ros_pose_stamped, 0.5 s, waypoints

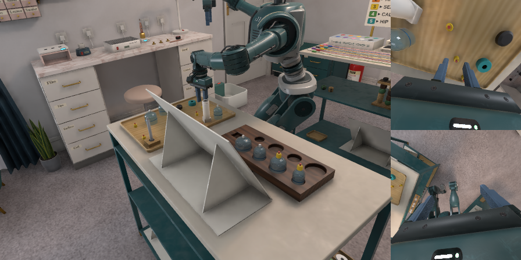R 389 -235 337, 0 0 -100, 0 -100 0, 110. L 384 250 48, 0 0 -100, 79 -61 0, 35. Base. Camera 185 1397 558, 18 -85 -50, -98 -16 -9
right_pose: {position: {x: 0.3889, y: -0.2351, z: 0.3372}, orientation: {x: -1.000, y: 0.000, z: 0.000, w: 0.000}}
right_gripper: {position: 0.1100}
left_pose: {position: {x: 0.3835, y: 0.2498, z: 0.0481}, orientation: {x: -0.898, y: -0.439, z: -0.001, w: 0.002}}
left_gripper: {position: 0.0351}
base: {forward: 0.0000, left: 0.0000, turn_left: 0.000}

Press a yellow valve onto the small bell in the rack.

right_pose: {position: {x: 0.3890, y: -0.2351, z: 0.3372}, orientation: {x: -1.000, y: 0.000, z: 0.000, w: 0.000}}
left_pose: {position: {x: 0.3850, y: 0.2501, z: 0.0177}, orientation: {x: -0.898, y: -0.439, z: -0.001, w: 0.001}}
base: {forward: 0.0000, left: -0.0001, turn_left: 0.000}
